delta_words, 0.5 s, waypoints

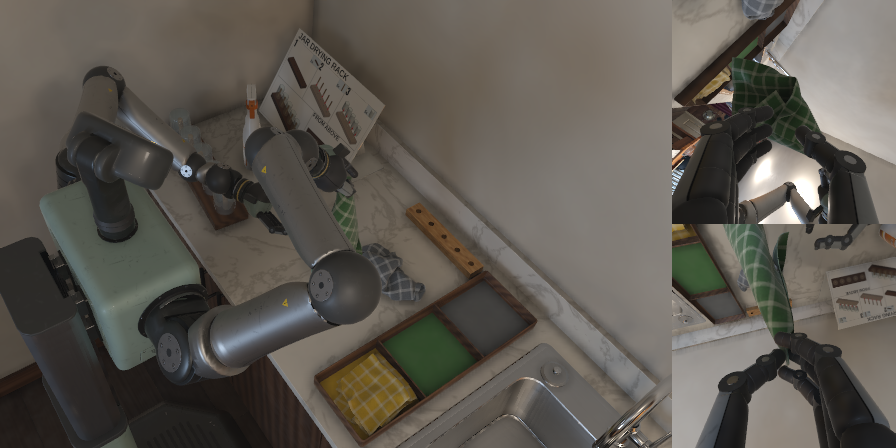R 89 955 920, 42 77 48, -57 -19 80, 0, tips 0 -7 145, 23 -1 145, 0 11 150, -23 -1 145. L 0 1205 1024, 86 0 -51, 35 -74 57, 26, tips 0 22 145, 23 -21 147, 0 -21 147, -23 -21 147. Base. Camera 2320, 6 76 64, 100 -8 0

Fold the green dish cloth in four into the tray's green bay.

R right 1 down 1 away 1 tipaway 2 cw 17 tipleft 1t500508496m500488495r500500500 L right 3 near 6 tipaway 5 ccw 3 tipright 9 open 1t500500500i500500500m500500500r500501500 B500500500
